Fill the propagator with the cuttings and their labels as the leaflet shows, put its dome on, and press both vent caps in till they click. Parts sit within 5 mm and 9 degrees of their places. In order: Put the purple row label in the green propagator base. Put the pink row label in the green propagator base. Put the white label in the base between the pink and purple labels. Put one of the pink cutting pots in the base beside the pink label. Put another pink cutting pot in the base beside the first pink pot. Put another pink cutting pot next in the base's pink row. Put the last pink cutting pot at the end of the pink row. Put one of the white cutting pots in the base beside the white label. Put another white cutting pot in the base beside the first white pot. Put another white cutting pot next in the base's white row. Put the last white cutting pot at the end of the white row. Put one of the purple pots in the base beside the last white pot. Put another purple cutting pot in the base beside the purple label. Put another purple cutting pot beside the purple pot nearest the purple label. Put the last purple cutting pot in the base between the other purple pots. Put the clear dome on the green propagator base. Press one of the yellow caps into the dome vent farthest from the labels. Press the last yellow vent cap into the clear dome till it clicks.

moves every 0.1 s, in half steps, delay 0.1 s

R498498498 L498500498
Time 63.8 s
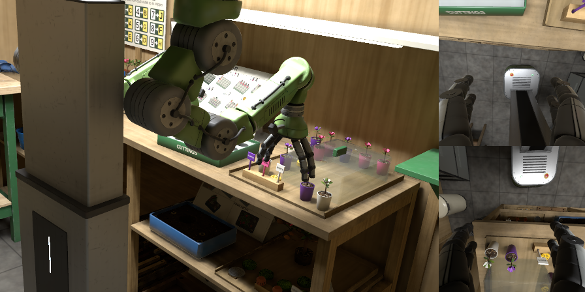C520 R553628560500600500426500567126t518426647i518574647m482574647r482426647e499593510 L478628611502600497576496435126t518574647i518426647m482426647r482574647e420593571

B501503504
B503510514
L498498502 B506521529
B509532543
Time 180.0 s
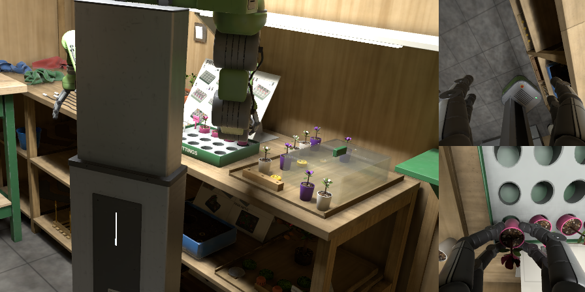C520 R533644682508599510425499566022t519481645i518519645m482517646r482482646e518615606 L381638680504600501593496536126t518574647i518426647m482426647r482574647e412600616

Ri502486495m502488496r502512496
Ri502486495m502488496r502512496
Ri502486495m502488496r502512496
Ri502486495m502488496r502512496
R502500498i502486495m502488496r502512496
R502502498i502486495m502488496r502512496
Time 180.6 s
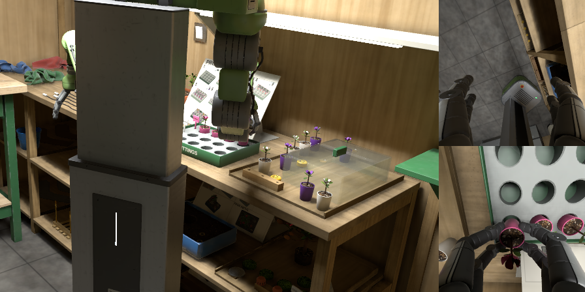C520 R533644682508599510425499566022t519481645i518519645m482517646r482482646e519615606 L381638680504600501593496536126t518574647i518426647m482426647r482574647e412600616

R502504498i502486495m502488496r502512496
R502508496i502486495m502488496r502512496
R502510496i502486495m502488496r502512496e500500494
R502510496i502486495m502488496r502512496
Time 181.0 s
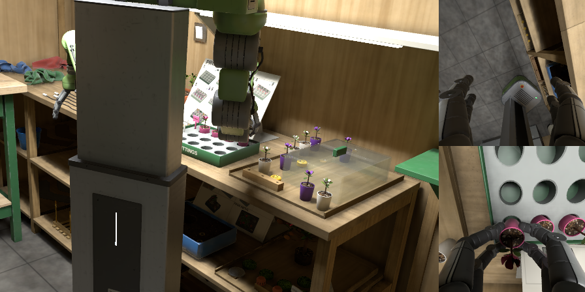C520 R534645682508599510425499566022t519481645i518519645m482517646r482482646e519616605 L381638680504600501593496536126t518574647i518426647m482426647r482574647e412600616

R502510498i502486495m502488496r502512496
R502512498500500498500i502486495m502488496r502512496
R500510498i502486495m502488496r502512496
R500510498i502486495m502488496r502512496
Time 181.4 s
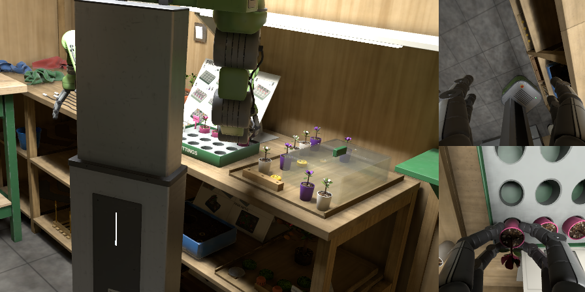C520 R534648682508599510425500566022t519481645i518519645m482517646r482482646e518617605 L381638680504600501593496536126t518574647i518426647m482426647r482574647e412600616

R500510498i502486495m502488496r502512496
R500510498i502486495m502488496r502512496
R500508498i502486495m502488496r502512496
R502510498i502486495m502488496r502512496
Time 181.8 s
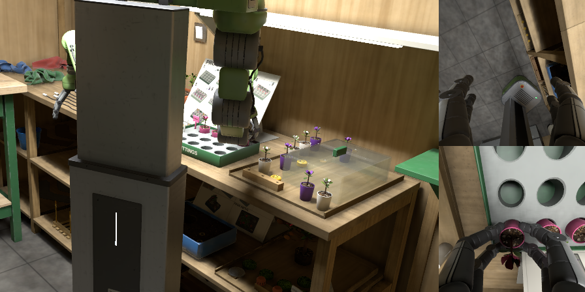C520 R534650682509599510425500566022t519481645i518519645m482517646r482482646e518618604 L381638680504600501593496536126t518574647i518426647m482426647r482574647e412600616

R502510498i502486495m502488496r502512496
R500510496i502486495m502488496r502512496
R500498498t499509497i502487495m502488496r502512496
R500498496i502487495m502488496r502512496
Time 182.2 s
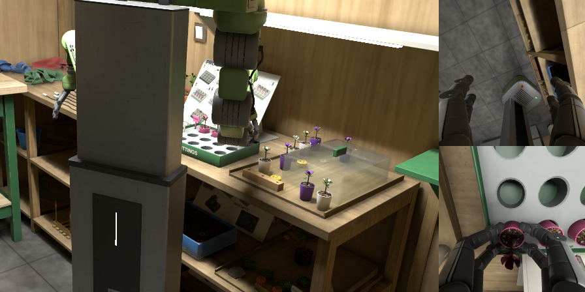C520 R534652682509599510425500566022t519481645i518519645m482517646r482482646e518619604 L380638679504600501593496536126t518574647i518426647m482426647r482574647e412600616

Ri502487495m502488495r502512496
Ri502487496m502488496r502512496
Ri502487496m503488496r503512496
Ri502487495m503488496r503512496
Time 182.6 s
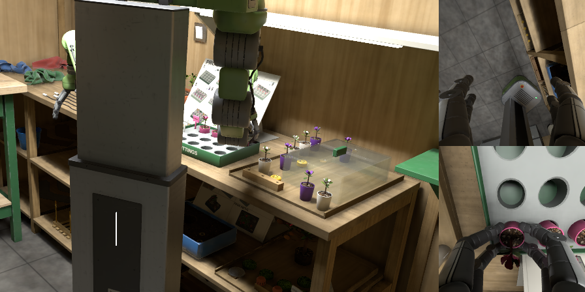C520 R534652682509599510425500566022t519481645i518519645m482517646r482482646e518619604 L381638680504600501593496536126t518574647i518426647m482426647r482574647e412600616

Rt499508497i502488496m502490496r502511496
Rt500503499i501495499m501496499r501504499
Rt500499500i500501500m500501500r500499500
Rt500499500i500501500r500499500
Rt500498500i500502500m500502500r500499500
Rt500498500i500502500m500502500r500498500
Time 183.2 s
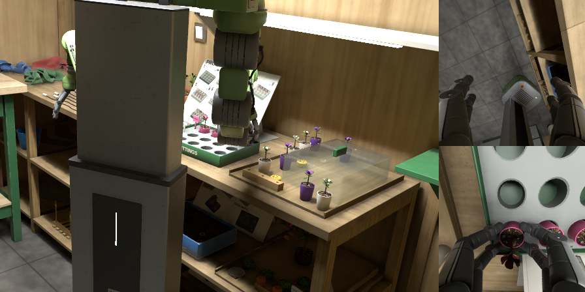C520 R534652682509599510425500566025t519479646i518520645m482519646r482480646e518619604 L381638680504600501593496536126t518574647i518426647m482426647r482574647e412600616

Rt500496500i500504500m500504500r500496500
Ri500504500
Ri500504500
Ri500503500
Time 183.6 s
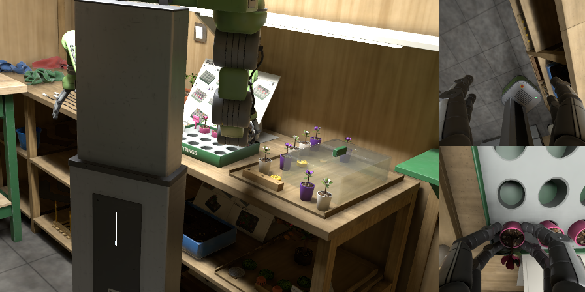C520 R534652682509599510425500566032t519475646i518524645m482523646r482477646e518619604 L381638680504600501593496536126t518574647i518426647m482426647r482574647e412600616

hold
hold
R500494498i500499500
R500488498t500501500r500501500
R500480496i500498500
